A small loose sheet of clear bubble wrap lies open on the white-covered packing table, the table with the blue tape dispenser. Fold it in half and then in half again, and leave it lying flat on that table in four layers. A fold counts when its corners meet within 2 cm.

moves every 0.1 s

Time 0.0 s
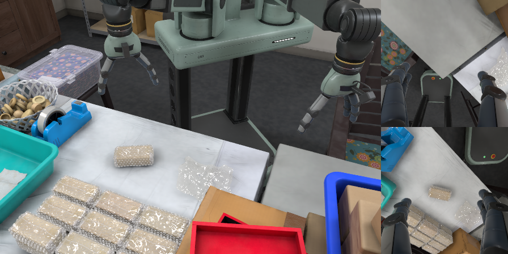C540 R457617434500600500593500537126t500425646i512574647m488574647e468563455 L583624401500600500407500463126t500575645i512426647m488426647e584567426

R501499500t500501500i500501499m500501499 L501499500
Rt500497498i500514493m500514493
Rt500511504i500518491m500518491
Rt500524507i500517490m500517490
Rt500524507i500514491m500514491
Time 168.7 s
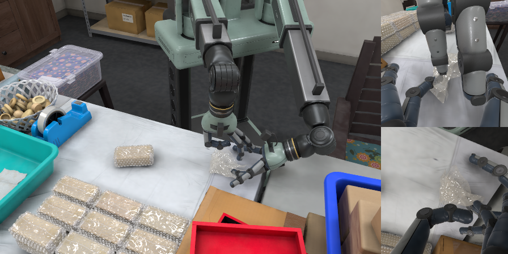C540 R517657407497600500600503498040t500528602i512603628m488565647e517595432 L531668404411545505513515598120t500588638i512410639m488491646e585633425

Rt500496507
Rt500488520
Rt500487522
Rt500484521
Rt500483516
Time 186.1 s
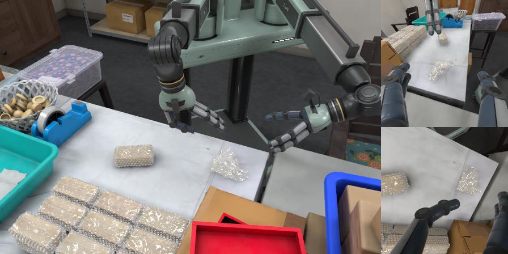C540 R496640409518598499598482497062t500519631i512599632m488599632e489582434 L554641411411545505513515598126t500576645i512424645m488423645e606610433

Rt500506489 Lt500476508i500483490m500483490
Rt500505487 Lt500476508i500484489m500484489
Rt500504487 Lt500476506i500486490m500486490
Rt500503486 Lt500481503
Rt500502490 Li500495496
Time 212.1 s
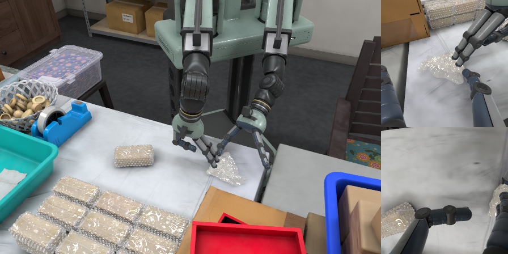C540 R494667417486599505592515464055t500528607i512600631m488601631e503604439 L530665413449553432426514566126t500545653i512396628m488397629e567625477

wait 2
L501501499
L501502498
L501503498
L501503498
L501503499
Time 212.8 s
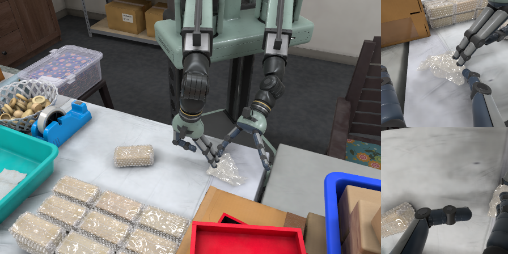C540 R494667417486599505592515464055t500528607i512600630m488601631e503604439 L531666412449553432426514566126t500545653i512396628m488397629e567625477

L501503500
L500503500
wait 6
L501500499
hold
hold
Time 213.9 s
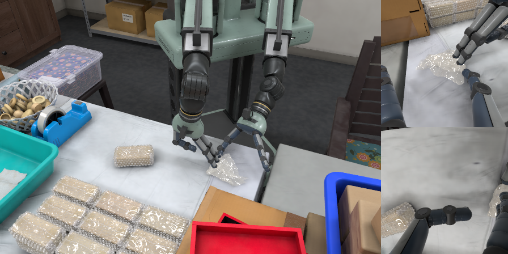C540 R494667417486599505592515464055t500528607i512600630m488601631e503604439 L531667412449552432426514566126t500545653i512396628m488397629e567626477

L500501499
L500502499
L500504499
L501505500
L501505500
hold
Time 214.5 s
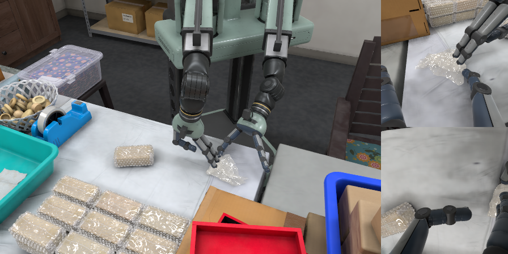C540 R494667418486599505592515464055t500528607i512600630m488601630e503604439 L531668412449552432426513566126t500545653i512396628m488397629e567627477

hold
L500503499
hold
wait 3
L501499499500500499500
L501499500499500498500
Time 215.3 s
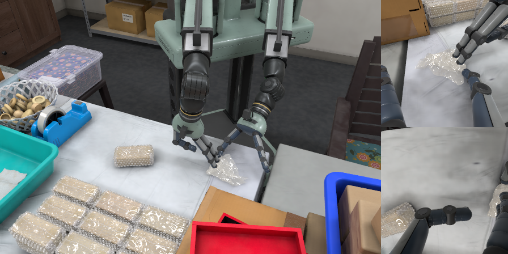C540 R494667418486599505592515464055t500528607i512601630m488601630e503604439 L531667412449552432426512566126t500545653i512396628m488397629e567627476

L501497500
L500495500
L501493501
L501491502
L502490503500500499500
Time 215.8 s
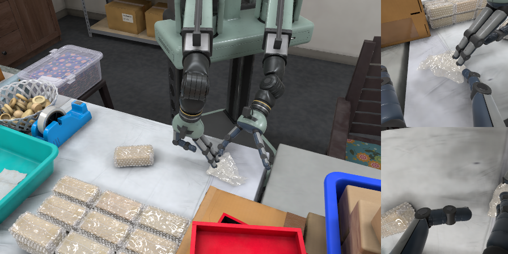C540 R494667417486599505592515464055t500528607i512601630m488601630e503604439 L531665413450552431426514566126t500545653i512396628m488397629e567625477

L502490505
L505491508
L508491511
L512492514
L513493515
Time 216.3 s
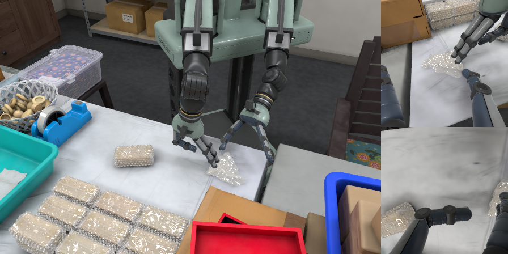C540 R494667417486599505592515464055t500528607i512601630m488601630e503604439 L534662417450553431426515565126t500545653i512396628m488397629e569622481

L516497513
L518502510
L520506506
L519508504
L515506502
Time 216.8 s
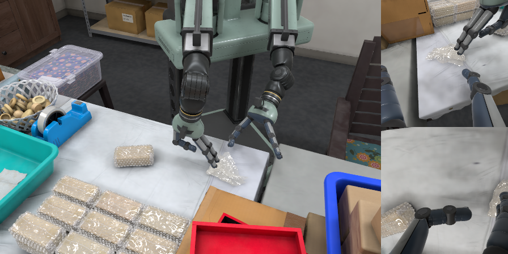C540 R494667417486599505592515464055t500528607i512601630m488601630e503604439 L541663420450553431426515566126t500545653i512396628m488397629e574622485

hold
hold
hold
hold
L499502495500506500500
L498504491500512500500
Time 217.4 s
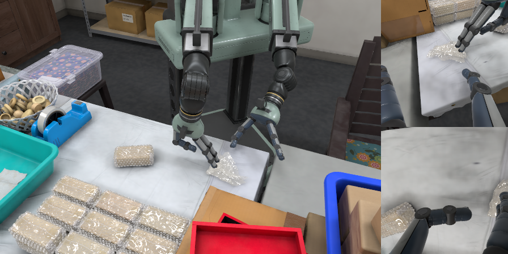C540 R494667418486599505592515464055t500528607i512601630m488601630e503604439 L542664420448553433428515568126t500545653i512396628m488397629e576623485

L498505486500516500500
L497506485500519500500
L498505485500519501500
L497505486500519501500
L497505487500517501500
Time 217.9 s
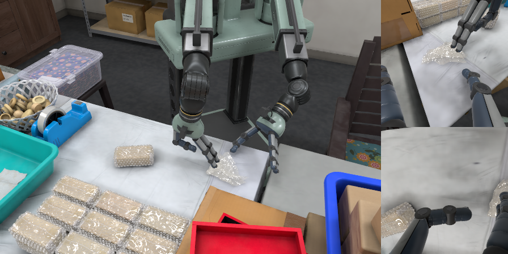C540 R494667417486599505592515464055t500528607i512600630m488601630e503604439 L540666415433553448447515584126t500545653i512396628m488397629e582626471

L496505488500513500500
L495504490501508500500
L494503493
L493502495500502500500
L493501496
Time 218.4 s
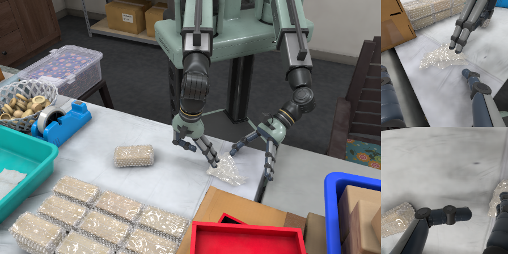C540 R494667418486599505592515464055t500528607i512600630m488601630e503604439 L538668412428553455455514588126t500545653i512396628m488397629e583628463

L493501496
L493501496
L493500496
L494499497
L494497497
